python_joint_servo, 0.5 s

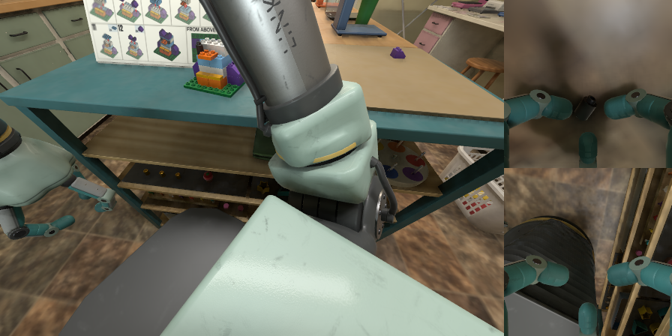R joints 151 -2 -137 106 -40 62 -59, 389 2 767, 0 -1 -100, 11 -99 1, 40, tips 0 -28 133, 24 14 133, -25 14 133. L joints -25 23 -13 45 -140 23 -95, -12 399 18, 0 0 -100, 39 -92 0, 33, tips 0 25 133, 21 -12 132, -21 -12 132. Torso joints 19. Base. Head -54 50. Camera 67 -61 1050, 38 -52 -77, -81 -59 0
right.servo_j([2.628, -0.031, -2.389, 1.852, -0.706, 1.082, -1.024])
right.gripper.move(0.040)
right.move_thumb(0.000, -0.028, 0.133)
right.move_index(0.024, 0.014, 0.133)
right.move_middle(-0.025, 0.014, 0.133)
left.servo_j([-0.430, 0.396, -0.228, 0.777, -2.440, 0.406, -1.658])
left.gripper.move(0.033)
left.move_thumb(0.000, 0.025, 0.133)
left.move_index(0.021, -0.012, 0.132)
left.move_middle(-0.021, -0.012, 0.132)
torso.move(0.019)
base.move(0.000, 0.000, 0.000)
head.move(-0.941, 0.874)

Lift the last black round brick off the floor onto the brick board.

right.servo_j([2.626, -0.032, -2.389, 1.853, -0.706, 1.076, -1.021])
right.move_index(0.024, 0.014, 0.132)
right.move_middle(-0.024, 0.014, 0.132)
left.servo_j([-0.408, 0.391, -0.247, 0.725, -2.375, 0.377, -1.702])
